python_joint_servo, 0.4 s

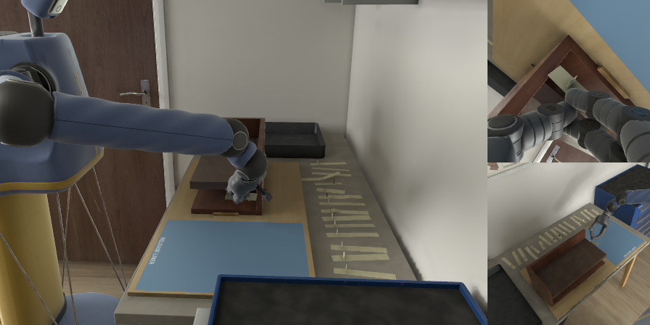R joints 107 61 -119 102 -36 47 -76, 734 -242 122, -12 80 -59, -74 -46 -48, 0, tips 0 -2 174, 15 5 176, -15 0 175. Torso joints 609. Base. Camera 816 -1462 649, -6 94 -34, 100 7 0
arm.servo_j([1.866, 1.056, -2.074, 1.780, -0.628, 0.822, -1.329])
arm.gripper.move(0.000)
arm.move_thumb(0.000, -0.002, 0.174)
arm.move_index(0.015, 0.005, 0.176)
arm.move_middle(-0.015, 0.000, 0.175)
torso.move(0.609)
base.move(0.000, 0.000, 0.000)

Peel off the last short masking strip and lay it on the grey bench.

arm.servo_j([1.876, 1.071, -2.080, 1.784, -0.642, 0.830, -1.343])
arm.move_thumb(0.000, 0.006, 0.170)
arm.move_index(0.015, -0.003, 0.174)
arm.move_middle(-0.015, -0.005, 0.174)
